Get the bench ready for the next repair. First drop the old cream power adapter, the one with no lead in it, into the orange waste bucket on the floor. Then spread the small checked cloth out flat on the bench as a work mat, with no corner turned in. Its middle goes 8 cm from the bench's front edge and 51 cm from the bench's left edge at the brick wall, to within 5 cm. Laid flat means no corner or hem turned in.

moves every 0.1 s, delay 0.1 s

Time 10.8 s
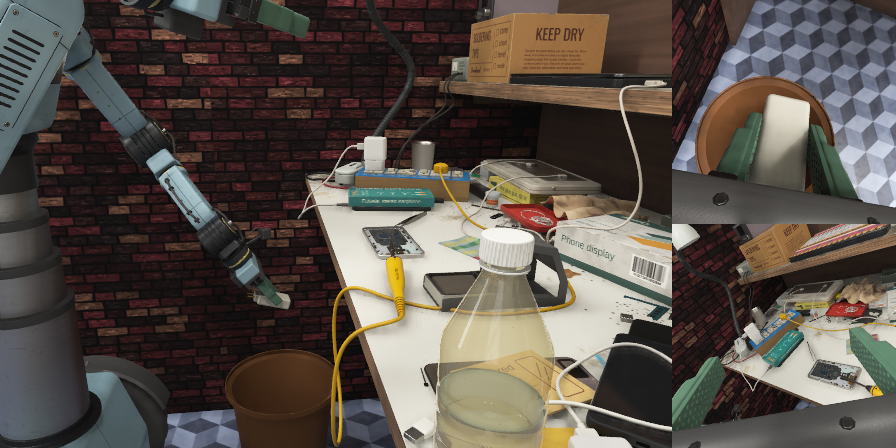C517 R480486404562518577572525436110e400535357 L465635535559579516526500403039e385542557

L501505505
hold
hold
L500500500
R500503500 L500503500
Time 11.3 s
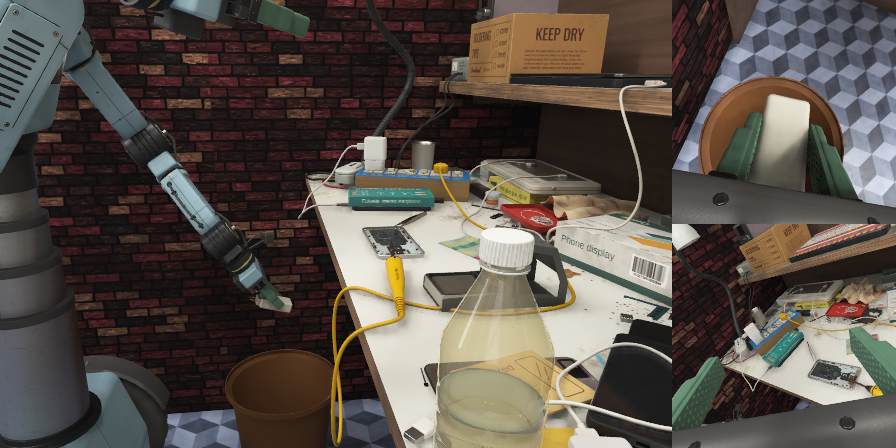C517 R480486404562518577572525436110e400535357 L465637537558580516526500403039e386543556

R500508500e500508500 L500508500e500508500
R500514500e501515500 L500514500e499515502
R500520500e501520500 L500519500e499520502
R500523500e498522501 L500523500e500522498
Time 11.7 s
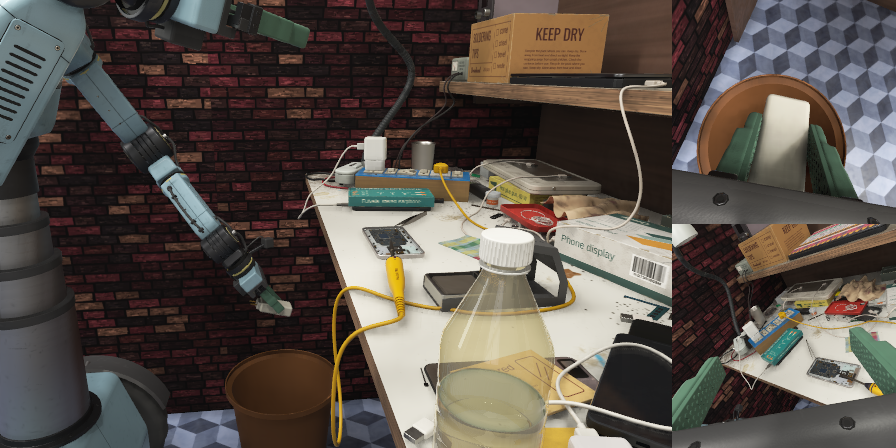C517 R480490404562518577572525436110e400538357 L465641537558580516526500403039e386546556

R500527500e496524502 L500527500e501523495
R500524500e498522501 L500524500e500522498
R500522500e499522500 L500522500e500521500
R500521500e500521500 L500521500e500521500
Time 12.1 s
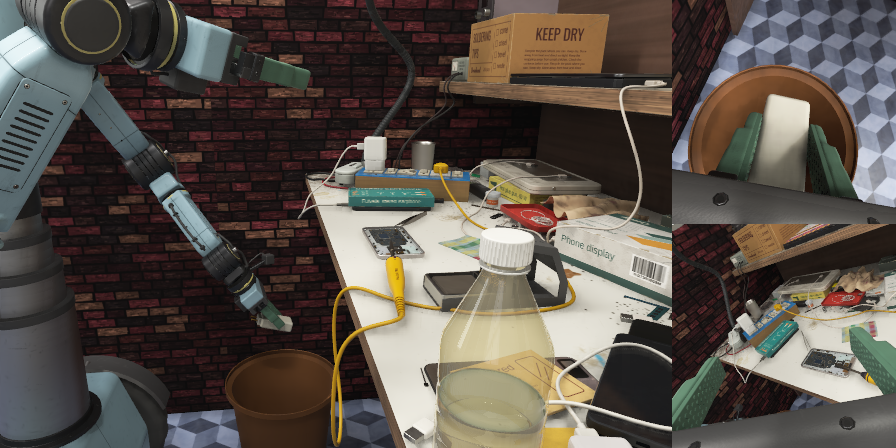C517 R480501404562518577572525436110e399548357 L465652537558580516526500403039e386556554

R500520500e501520500 L500520500e500520501
R500520500e501520500 L500520500e499520501
R500520500e500520500 L500520500e500520500
R500520500e500520499 L500520499e500520501
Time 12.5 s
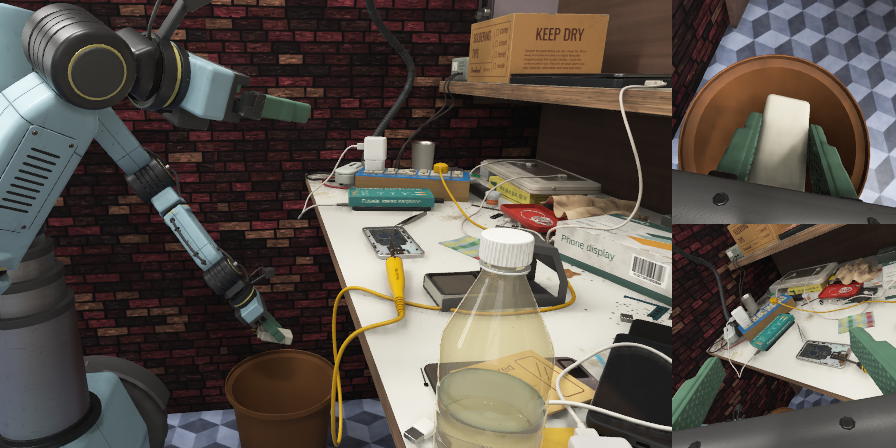C517 R480511404562518577572525436110e399560357 L465662537558580516526500403039e386567554

R500521500e500521500 L500520499e500521501
R500521500e500521500 L500521500e499521501
R500521500e500521500 L500521501e499521500
R500520500e500520500 L500520500e500520501
